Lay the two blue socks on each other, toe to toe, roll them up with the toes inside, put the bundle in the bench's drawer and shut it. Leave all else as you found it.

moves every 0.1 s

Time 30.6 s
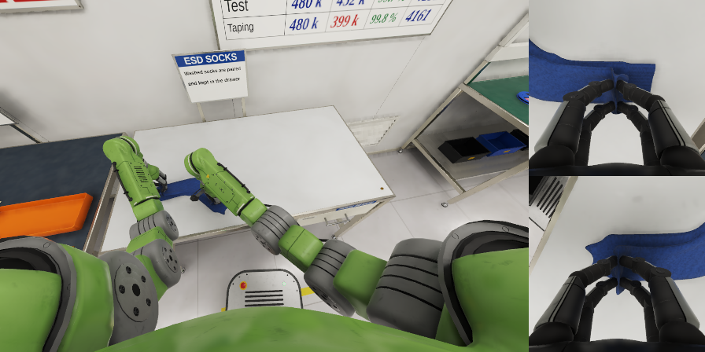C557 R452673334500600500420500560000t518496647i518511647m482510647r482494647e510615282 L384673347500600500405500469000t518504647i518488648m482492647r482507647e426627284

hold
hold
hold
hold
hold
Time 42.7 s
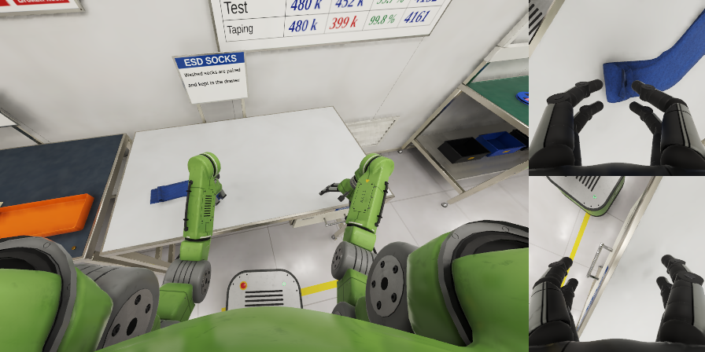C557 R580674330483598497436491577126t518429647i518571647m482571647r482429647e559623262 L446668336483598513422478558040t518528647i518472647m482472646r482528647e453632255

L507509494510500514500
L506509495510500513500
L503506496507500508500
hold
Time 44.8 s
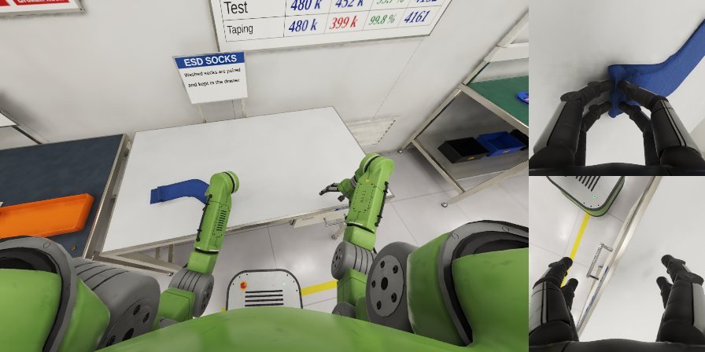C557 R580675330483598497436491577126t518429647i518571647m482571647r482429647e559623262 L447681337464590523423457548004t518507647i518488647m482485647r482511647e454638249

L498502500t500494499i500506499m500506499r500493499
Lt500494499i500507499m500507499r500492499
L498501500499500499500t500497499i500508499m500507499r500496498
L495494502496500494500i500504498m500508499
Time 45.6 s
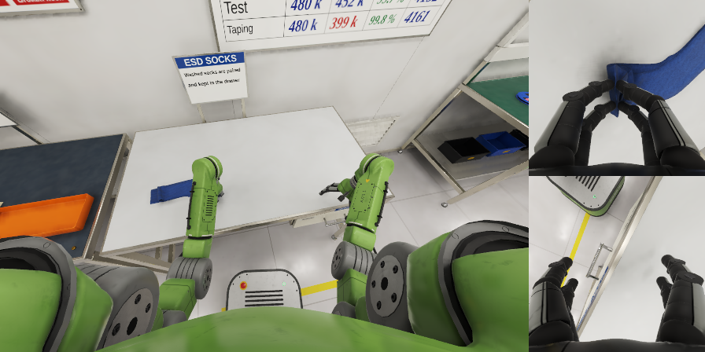C557 R580675330483598497436491577126t518429647i518571647m482571647r482429647e559623262 L443675339483598511417480552001t518505648i518488648m482492649r482509648e453634258

L485489508490501485500t500491496i500512495m500511494r500488495
L484493509490502485500t500486494i500519492m500518490r500480491
L483496510490502485500t500483491i500524488m500523487r500475487
L483498510490502485500
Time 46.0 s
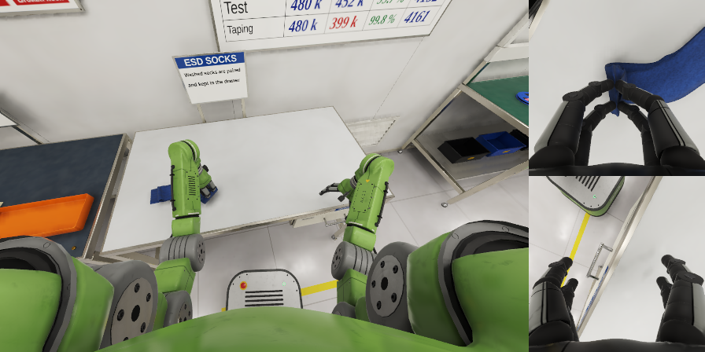C557 R580674330483598497436491577126t518429647i518571647m482571647r482429647e559623262 L438672342503600498417503555000t518504648i518488648m482492648r482508648e447627271

L483500510491502485500
L484505509491502486500
L485510509490502486500e478479534
L487513509490502486500e477478536
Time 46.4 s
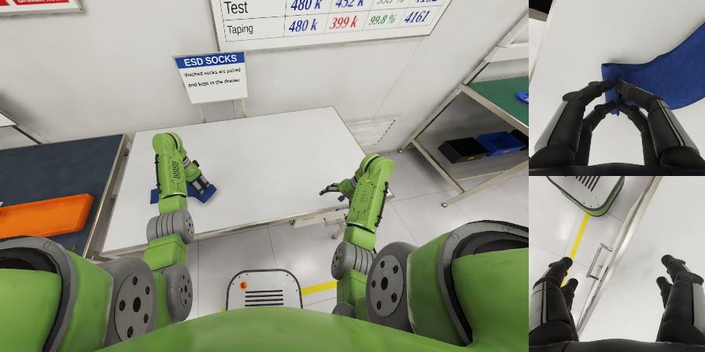C557 R580675330483598497436491577126t518429647i518571647m482571647r482429647e559623262 L431675347526595481423533555000t518503647i518488648m482492648r482508647e438619285

L488513509491501487500
L493509505495501492500r500477488
L497502501499500497500
hold
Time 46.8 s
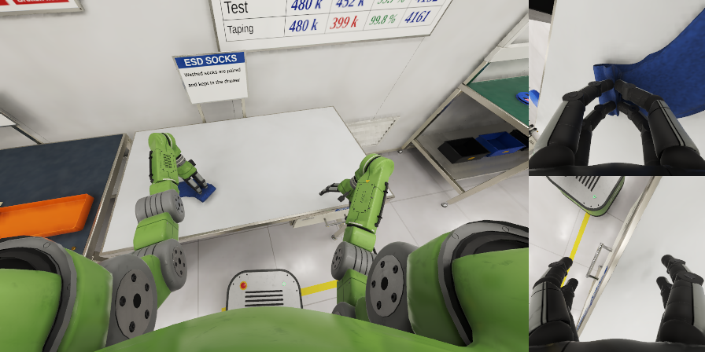C557 R580675329483598497436492577126t518429647i518571647m482571647r482429647e560623261 L429678349538588472429547553000t518503647i518488648m482492648r482508647e432613294

hold
hold
hold
hold
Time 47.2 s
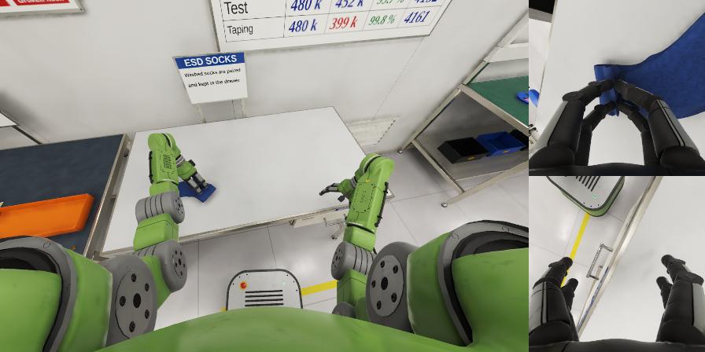C557 R580675330483598497436491577126t518429647i518571647m482571647r482429647e559623262 L428678349538588473429547552000t518503647i518488648m482492648r482508647e432614295

L499498500t500488493i500521490m500520489r500481490
L498497500t500503498i500507495m500505495r500496496
L497496501t500519499i500490498m500487498r500514499
L497496501t500524500i500483499m500481499r500520500
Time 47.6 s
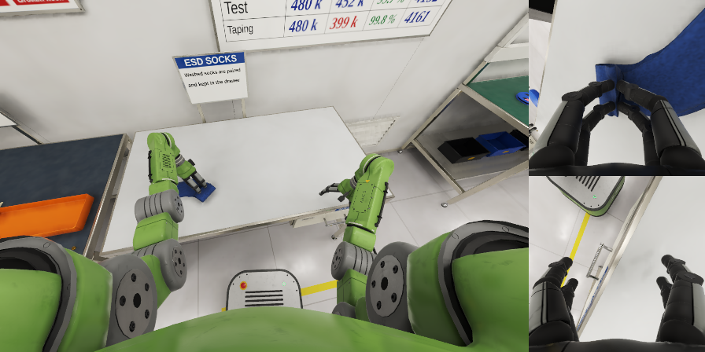C557 R580675330483598497436491577126t518429647i518571647m482571647r482429647e559623262 L428677350538588473429547552003t518509646i518489645m482490646r482509646e432613295

L497496501t500522500i500481501m500479500r500522501
L498495501500500501500t500510500i500489501m500488500r500512500
L501487499504500506500t500502500i500496500r500504500
L505478495509500512500
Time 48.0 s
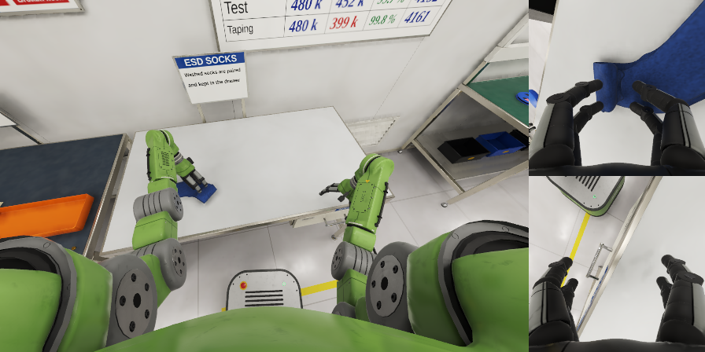C557 R580675330483598497436492577126t518429647i518571647m482571647r482429647e560623262 L427676350537589473428546553041t518529646i518472647m482472646r482529646e433612294

L509479492511500514500
L511485491510499515500
L511491491510499515500m500501500
L510494492510499515500
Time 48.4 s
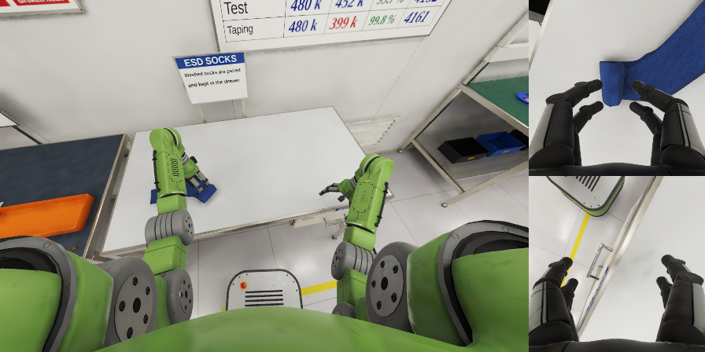C557 R580675330483598497436491577126t518429647i518571647m482571647r482429647e559623262 L430668348515598490420518557040t518528646i518472646m482471646r482528647e441619281

L510497492510499514500
L510498492510499514500
L510500491510499514500
L510501491510499514500
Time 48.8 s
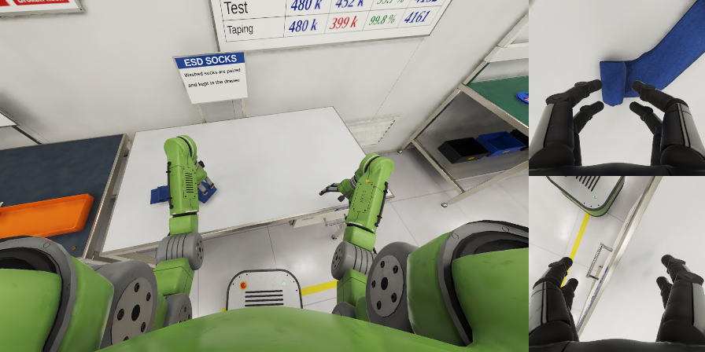C557 R580675330483598497436492577126t518429647i518571647m482571647r482429647e559623262 L433667346496600503418495557040t518528646i518472646m482472646r482528647e449626268

L509504492510499515500
L508507493509499515500
L508510494510499515500
L506510495510500514500
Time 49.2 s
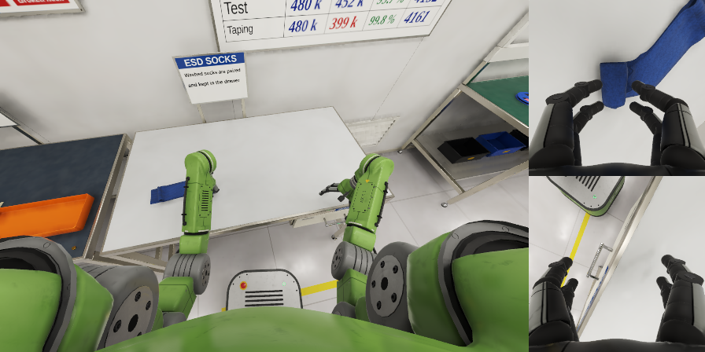C557 R580675330483598497436491577126t518429647i518571647m482571647r482429647e559623262 L436669343474595517421469553040t518528646i518471646m482472646r482528647e453632257

L503506497506500508500
L501502498
hold
hold
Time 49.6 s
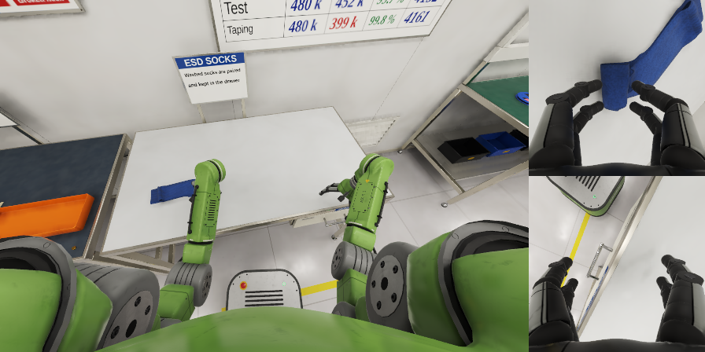C557 R580675330483598497436491577126t518429647i518571647m482571647r482429647e559623262 L437672343465591524425458550040t518528646i518471646m482472646r482528647e454634253

L501507501t500498500i500502500m500502500r500497500
L502515502500499500500t500495500i500504500m500504500r500495500
L503520503i500504500r500495500
L503519503500499500500t500495500i500504500m500504500r500495500
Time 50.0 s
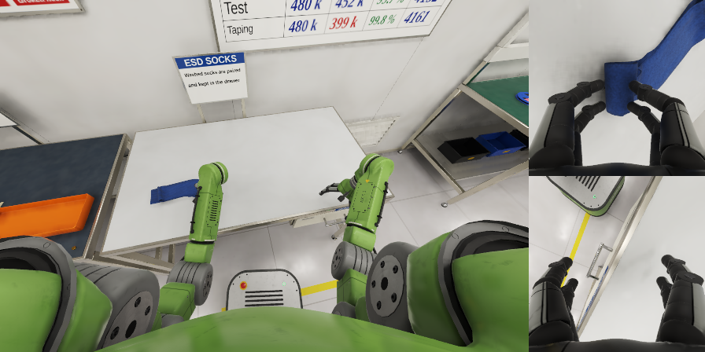C557 R580675330483598497436491577126t518429647i518571647m482571647r482429647e559623262 L438678344465591523424458550032t518523646i518475646m482476646r482524647e454636254

L502512501t500496500i500504500m500504500r500495500
L501505499t500496500i500504500m500504500r500495500
L500501499501500500500t500496500i500504500m500504500r500495500
Lt500496500i500504500m500504500r500495500
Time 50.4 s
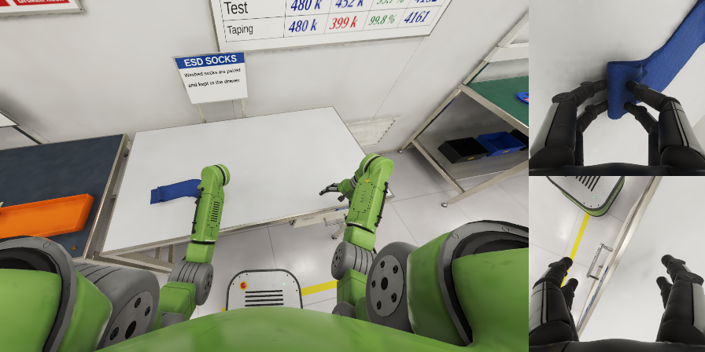C557 R580675330483598497436491577126t518429647i518571647m482571647r482429647e559623262 L439681344465591523424458549023t518519646i518479646m482480646r482518647e454636254

L500501498t500496500i500504500m500504500r500495500
Lt500495500i500504500m500504500r500495500
L500501499t500495500i500504500m500504500r500495500
L500501499t500495500i500504500m500504500r500494499
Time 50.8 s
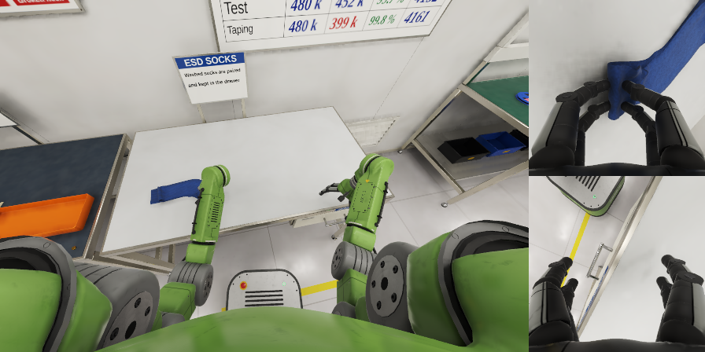C557 R580675330483598497436491577126t518429647i518571647m482571647r482429647e559623262 L439681344465591523424458549014t518513647i518484646m482484646r482514647e454636254

L500502499t500495500i500504500m500504500r500494499
Lt500495500i500505500m500505500r500494500
L500501499t500494500i500505500m500505500r500494500
L499500499499499499500t500494499i500505500m500506500r500493499
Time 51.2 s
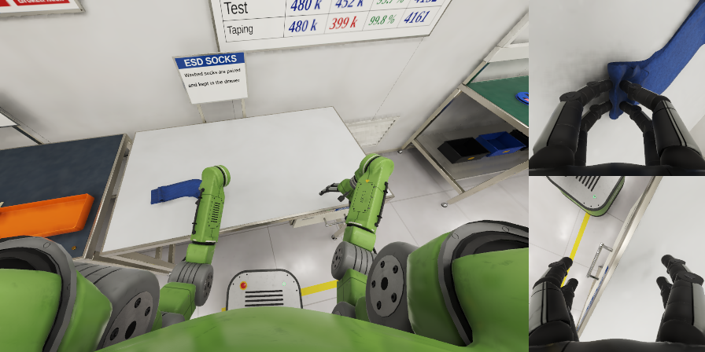C557 R580675330483598497436491577126t518429647i518571647m482571647r482429647e559623262 L439681344464591523424458549007t518510648i518487647m482486647r482512648e454637254

L496491501496498494500t500493499i500506500m500506500r500491499
L493480503493496488500t500498499i500507499m500507499r500496498
L491473505491495485500i500508499m500509499
L489474505491494484500i500509498m500509498
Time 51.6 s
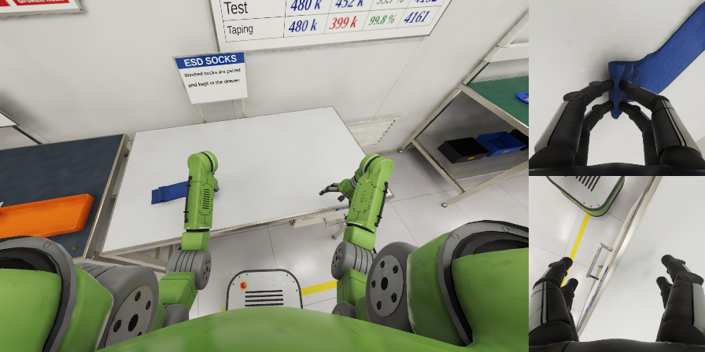C557 R580675330483598497436491577126t518429647i518571647m482571647r482429647e559623262 L437673345479597512415476548005t518510648i518489648m482489649r482511648e452633261

L486479507492492484500i500509498m500509498
L483487508493491485500i500509498m500505498
L480492509494490486500t500493497i500509496m500509496r500492497
L479495510495489486500t500488495i500516492m500517492r500484493
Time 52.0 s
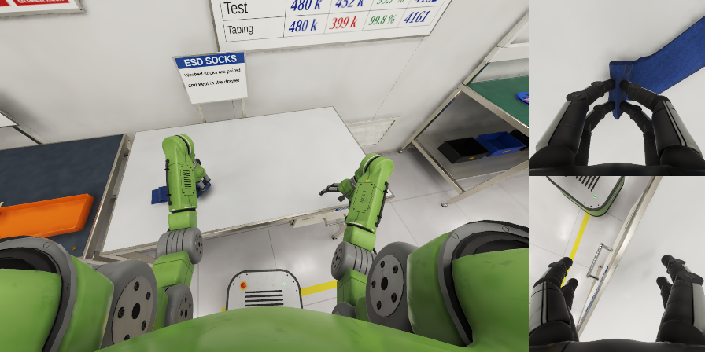C557 R580675330483598497436491577126t518429647i518571647m482571647r482429647e559623262 L431669348498600502408497539004t518511648i518491649m482491648r482512648e446626273

L479497510495489486500t500483492i500523487m500523488r500477489
L478497509495489486500t500483492i500524487m500524487r500476488
L477500508496489486500
L477505506497489486500
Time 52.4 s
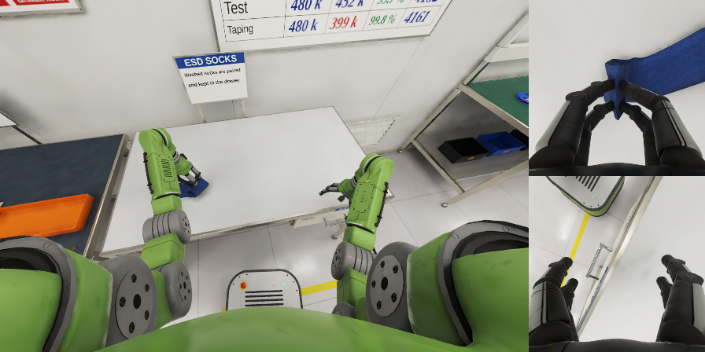C557 R580675330483598497436491577126t518429647i518571647m482571647r482429647e559623262 L421669353521598496405522521002t518509647i518491648m482491648r482510647e437620283

L477512502498489485500
L477517499499489485500
L477520498499488486500
L478519498499489487500
